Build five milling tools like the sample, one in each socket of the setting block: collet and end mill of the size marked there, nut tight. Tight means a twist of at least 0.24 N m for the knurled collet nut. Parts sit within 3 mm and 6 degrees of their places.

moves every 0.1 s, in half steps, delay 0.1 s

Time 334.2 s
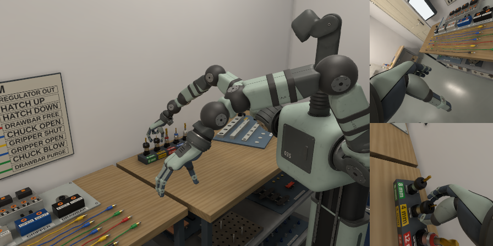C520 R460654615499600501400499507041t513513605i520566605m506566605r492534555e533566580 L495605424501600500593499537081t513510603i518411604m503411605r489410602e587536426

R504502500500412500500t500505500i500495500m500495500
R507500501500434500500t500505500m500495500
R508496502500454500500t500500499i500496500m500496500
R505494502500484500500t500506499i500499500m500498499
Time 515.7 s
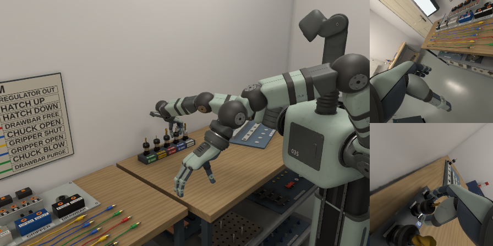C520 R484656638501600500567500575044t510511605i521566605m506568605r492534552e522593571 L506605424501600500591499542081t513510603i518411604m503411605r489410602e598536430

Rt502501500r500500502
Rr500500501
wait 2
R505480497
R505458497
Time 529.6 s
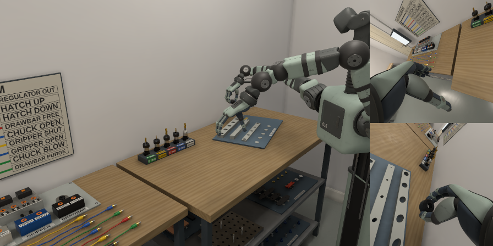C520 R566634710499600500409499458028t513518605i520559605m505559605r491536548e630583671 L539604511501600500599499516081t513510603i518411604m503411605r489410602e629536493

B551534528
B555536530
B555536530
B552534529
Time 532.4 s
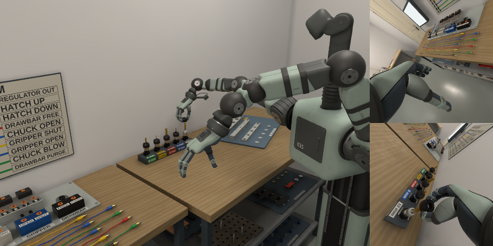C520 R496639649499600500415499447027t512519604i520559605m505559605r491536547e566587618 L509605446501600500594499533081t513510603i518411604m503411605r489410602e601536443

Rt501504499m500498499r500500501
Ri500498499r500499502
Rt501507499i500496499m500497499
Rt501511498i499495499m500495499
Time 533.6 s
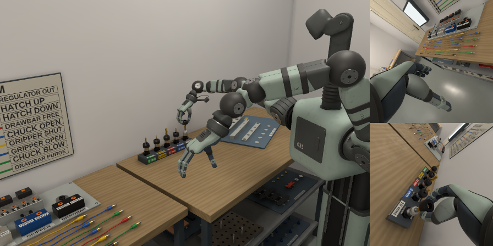C520 R497644650499600500415499447028t512519604i520560605m506559605r491537547e567588618 L509605446501600500594499533081t513510603i518411604m503411605r489410602e601536443

R505510497m500498499r500499501
R505504497t500505499r500499502
Rt500504499i499498499r500499502
Rt500503499m500498499r500499502
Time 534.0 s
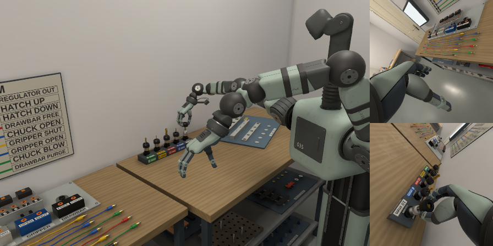C520 R497646650499600500415499447029t513519604i520560606m506560605r492535549e566589618 L509605446501600500594499533081t513510603i518411604m503411605r489410602e601536443

Rr500499502
Rt501508498i500496499m500497499
Rt501514497i500493498m500494498
Rt502521495i499489498m499491497r500501499
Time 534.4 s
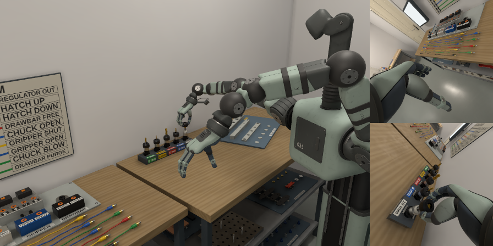C520 R497646650499600500415499447028t513519604i520560605m506559605r492534551e566589618 L509605446501600500594499533081t513510603i518411604m503411605r489410602e601536443

Rt502522494m499490497r500501498
Rt502520494
Rt501516496i499491498m500492498r500501498
Rt501512497i499493498m500494498r500501498
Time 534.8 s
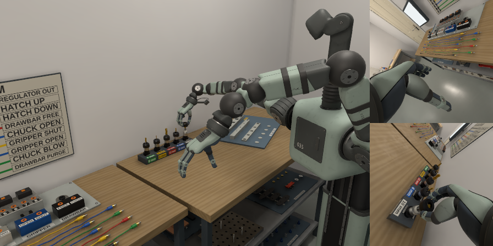C520 R497646650499600500415499447026t513520604i520560606m505559605r492535549e566589618 L509605446501600500594499533081t513510603i518411604m503411605r489410602e601536443

R505498497t500508499i499495499m501496499
R506510499t500506499i500496499m501497499
R506524499t500505499i500497499m500498499
R504530500t500505499r500499502
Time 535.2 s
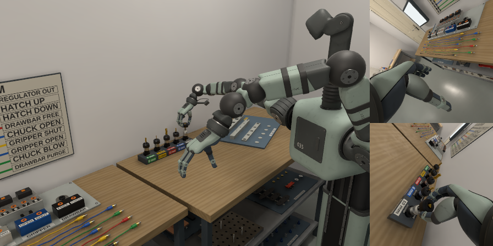C520 R497648650499600500415500447028t513519605i520560605m506559605r491536547e566589618 L509605446501600500594499533081t513510603i518411604m503411605r489410602e601536443

R503528498t500504499m500498500
R505524497t501508498i499496499m500497499
R505518497t501512497i499494499m500495498
R505508497t501514497i499493499m500494498r500501499
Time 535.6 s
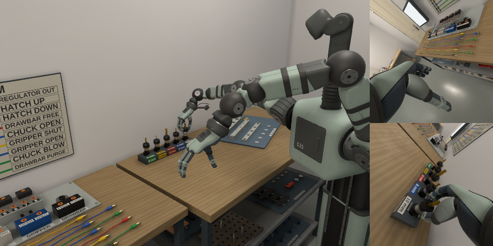C520 R497654650499600500415500447028t513519604i520560605m505559605r492535549e566592618 L508605446501600500594499533081t513510603i518411604m503411605r489410602e601536443

Rt501516496i499491498m500492498r500501498
Rt502517496
Rt502516496
R505502497499504498500t502514497m500493498
R505500497499516498500t502513497i499493499m500494498
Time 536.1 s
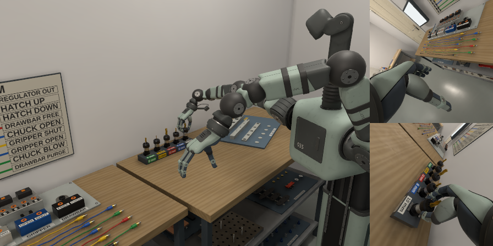C520 R497655650499600500415499447027t512520604i520559605m506559605r491536547e566592618 L509605446501600500594499533081t513510603i518411604m503411605r489410602e601536443

R504500495500530500500t502512497
R504500495500548500500i499494499m500495499
R504498495499564498500t502511498
R505498497499586498500i499495499m500496499
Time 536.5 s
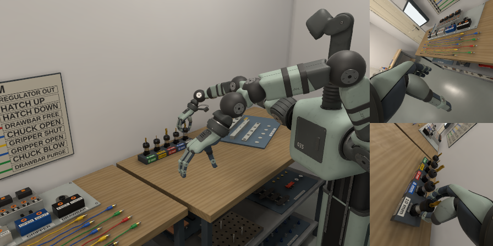C520 R497655650499600500407499464027t511519604i520559605m506559605r491536547e564584616 L509605446501600500594499533081t513510603i518411604m503411605r489410602e601536443

R505496497502606499500t503511498
R505496497502616499500t504511498i500496499
R505498497501620497500t504510498e465444421
R503498498501620497500
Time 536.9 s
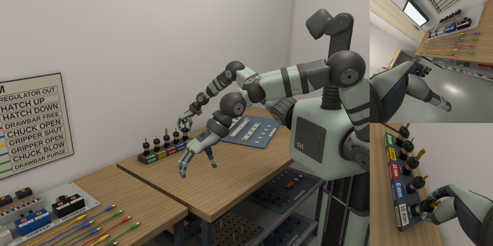C520 R497654650500600500406500533028t511519604i520559605m506559605r491536547e556564600 L508605446501600500594499533081t513510603i518411604m503411605r489410602e600536443

R503496498502620499500i499495499
R503496498502620499500i499494499
R502496499502620499500
R502496499503620498500t502511498
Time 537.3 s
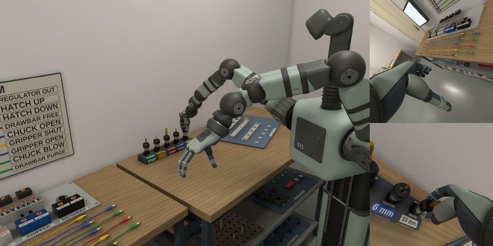C520 R497654650501600500462501593028t513519604i520560605m506559605r491536547e548562587 L509605446501600500594499533081t513510603i518411604m503411605r489410602e601536443

R502496499503618498500
R502496499503606501500
R503496501501590502500t502510498i499495499
R503496498500562500500t501505499i499498499m500498499
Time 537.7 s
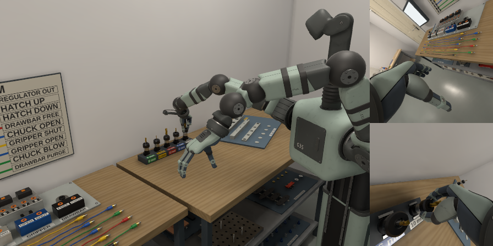C520 R496654650501600500541499591028t513519604i520559605m506559605r491536547e537579582 L508605446501600500594499533081t513510603i518411604m503411605r489410602e601536443

R503496498500534500500t501500500i500501500m500501500
R505496497500514500500
Rt501499500i500501500m500501500
Ri500501500m500501500
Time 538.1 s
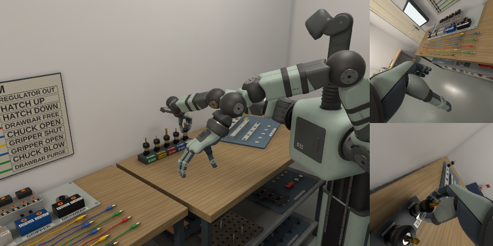C520 R497654650501600499566500575030t512517604i520560605m506560605r491536547e535593583 L509605446501600500594499533081t513510603i518411604m503411605r489410602e601536443

Rt500499500i500502500m500502500
Rt500495500i500505500m500505500r500500501
Ri500505500m500505500r500499504
R503498498501502502500r500498505
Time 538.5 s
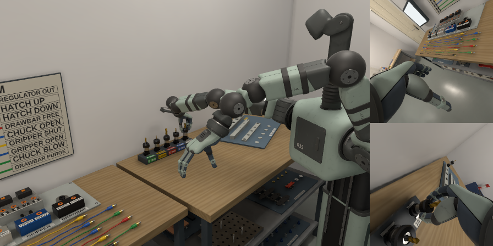C520 R496654650501600499566500575035t512515604i520563605m506562605r491536547e535593583 L509605446501600500594499533081t513510603i518411604m503411605r489410602e601536443

R504498500t500499500r500498506
R504498500m499501500
Rr500500503
R503498498
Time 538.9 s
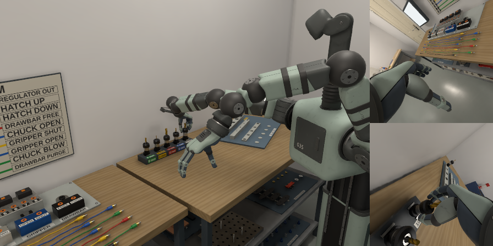C520 R496654650500600500567500574041t512512604i520566605m506566605r492534554e535593583 L509605446501600500594499533081t513510603i518411604m503411605r489410602e601536443

Rr500500501
R503498498500492500500
R503498498500468500500
R505498497500440500500
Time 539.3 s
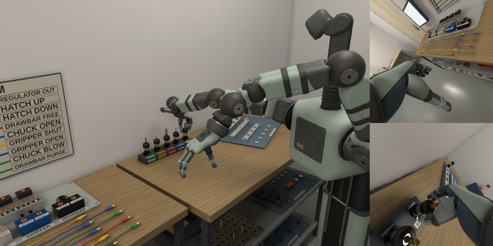C520 R496655650501600500563500577042t512512604i520566605m505566605r492534555e535592583 L508605446501600500594499533081t513510603i518411604m503411605r489410602e601536443

R505496497500414500500
R505496497500398500500e542394511
R503496498499388503500
R503498498499384503500
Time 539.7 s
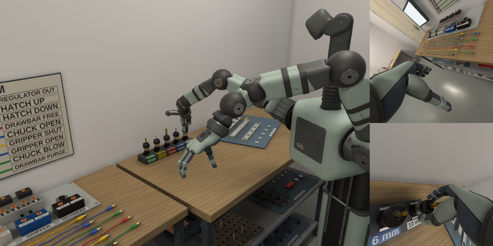C520 R496654650501600500494500600042t512512604i520566605m505566605r492534555e543567585 L509605446501600500594499533081t513510603i518411604m503411605r489410602e601536443

R503500498499380503500
R504500500498380501500
R503498501498380501500
R503498501499382503500
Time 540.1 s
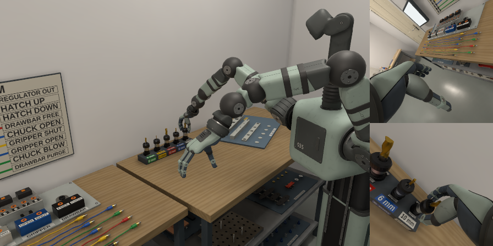C520 R497655650501600500427501569042t512512604i520566605m505566605r492534555e553560593 L509605446501600500594499533081t513510603i518411604m503411605r489410602e601536443

R503498501499382503500
R503500501499382503500t500502500i500499500m500499500
R506500501498394501500t500505500i500495500m500495500
R507502500500410500500t500505500
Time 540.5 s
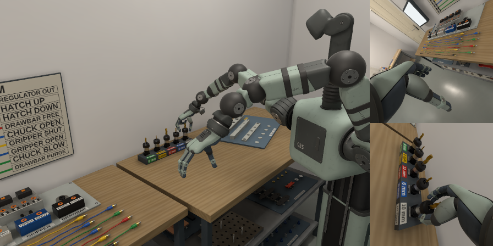C520 R496655649499600500400499492040t512513604i520566605m505566605r492534555e561570608 L509605446501600500594499533081t513510603i518411604m503411605r489410602e601536443

R508500502503432501500t500505500i500495500m500495500
R507498503501452502500t500502500i500499500m501500500
R506494501500482500500t501511498i499496499m500496499r500500499
R506496499500514500500t502524493i499490497m500490496r500500497
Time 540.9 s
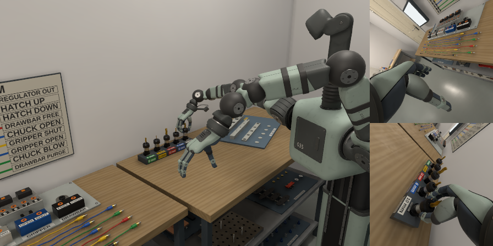C520 R497655650499600500414499450032t513517605i520561605m505561605r492534555e566591618 L509605446501600500594499533081t513510603i518411604m503411605r489410602e601536443

R503496493500542500500t503532487i498483495m499485494
R504494495500564500500t503528489i498484496m499488495r500500498
R502494496499582498500t504522493i498486497m500489497r500500498e467394440
R503494498500598500500t504517495i499488498m500491498r500500498
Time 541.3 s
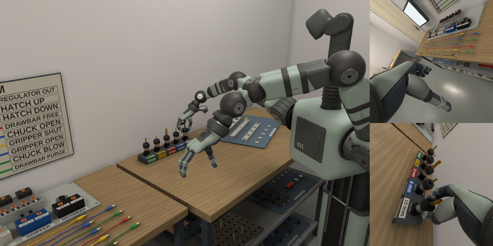C520 R497655650500600500402500481026t511522604i520560605m505559604r492534552e562580613 L509605446501600500594499533081t513510603i518411604m503411605r489410602e601536443

R503494498502610499500t504512497i499492499m500494499r500500498
R504494500502616499500t503510498i499494499m500496499r500500498
R503496498502618499500t503508499i499494499r500500498
R502496499502618499500t502506499i499495499m500498499r500501498
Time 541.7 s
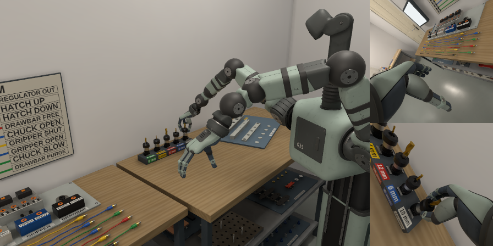C520 R497655650500600500417500556027t512520604i520560606m505559605r492534550e555563598 L508605446501600500594499533081t513510603i518411604m503411605r489410602e601536443

R501496497501618497500t502505499i499496499m500499500
R501496497501618497500t502503499i500497499r500501499
R502496499502620499500i500498499m500499500r500500501
R500496500502620499500t502505499i500497499
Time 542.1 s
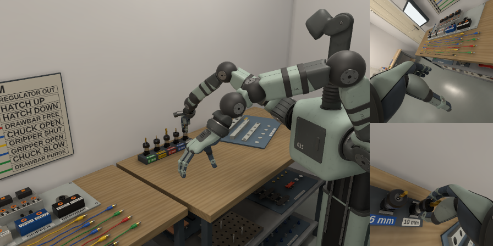C520 R497655650501600500486500599029t512518604i520560605m505559605r492535548e546564586 L509605446501600500594499533081t513510603i518411604m503411605r489410602e601536443

R502498499502612499500t502511498i499496499m500497499r500500501
R502500499500594500500t503516496i499493499m500495498r500501500
R503500498500572500500t502510498i499496499m500497499
R503500498500542500500t501501500i500499500m500500501r500499500
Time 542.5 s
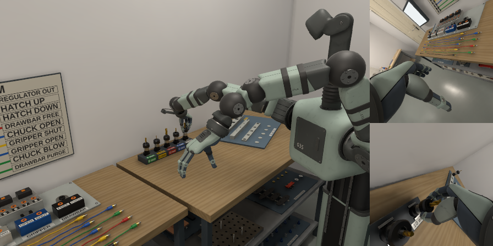C520 R496655650501600500556499583027t511519604i520559605m505558605r492535549e536584582 L508605446501600500594499533081t513510603i518411604m503411605r489410602e601536443

R505500497500520500500t501498500i500501500m500501500r500499500
R505498497t501498500m500501500
Ri500502500m500502500
R503498498t501499500
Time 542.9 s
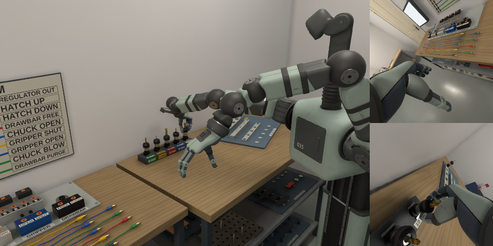C520 R496655650501600500566499575032t511516604i520560605m505560605r492535549e535593583 L509605446501600500594499533081t513510603i518411604m503411605r489410602e601536443

Rt501496500i500505500m500504500
Rt501495500m500505500r500500503
Rt501497500r500499504
R503498498498498501500t500499500i500502500r500499505
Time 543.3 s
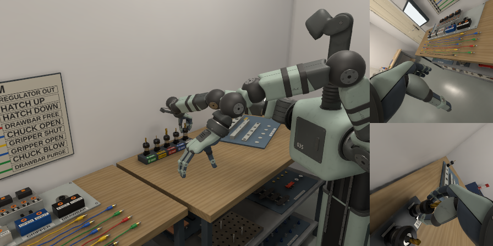C520 R496655650501600500566499575040t512512604i520565605m505565605r492534551e535593583 L509605446501600500594499533081t513510603i518411604m503411605r489410602e601536443

R503498498498474501500m500501500
R503498498500446500500r500500502
R504494495500418500500
R505494497501400502500e541388510
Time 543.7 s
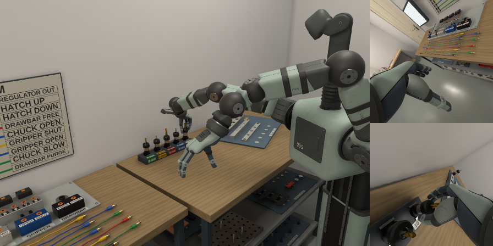C520 R496655650502600500537500593042t512512604i520566605m505566605r492534555e537579583 L508605446501600500594499533081t513510603i518411604m503411605r489410602e601536443

R503496498499388503500
R503498498498386501500
R503500498498382501500
R504500500499382503500
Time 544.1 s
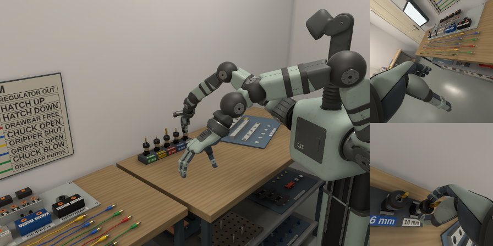C520 R496654650501600500467500594042t512512604i520566605m505566605r492534555e546564587 L509605446501600500594499533081t513510603i518411604m503411605r489410602e601536443

R503500501499382503500
R503498501499380503500
R503498501499380503500
R504500500499380503500t500501500m500499500
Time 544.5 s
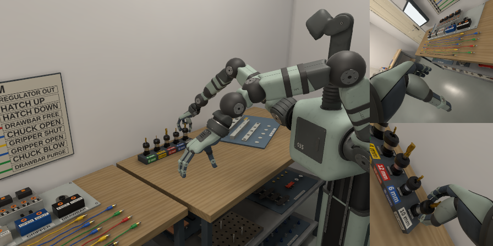C520 R496655650500600501407500537042t512512604i520566605m505566605r492534555e557562599 L509605446501600500594499533081t513510603i518411604m503411605r489410602e601536443

R506500501498392501500t500505500i500496500m500496500
R506500501500406500500i500495500m500495500
R507500503502426499500t500505500i500495500m500495500
R508498502503448501500t500499500i500498500m500499500e518582529
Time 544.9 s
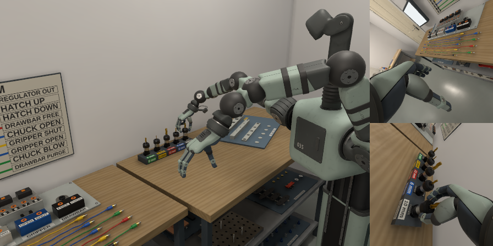C520 R496655650500600500407500464034t513515604i520562605m505562605r492534555e563581614 L509605446501600500594499533081t513510603i518411604m503411605r489410602e601536443

Rt501509499i500497500m500497499
R505496497498508501500t502522495i499490498m500490497r500500498
R504498495499536498500t503533488i498484496m499484494
R504496495499558498500i498484495r500500497
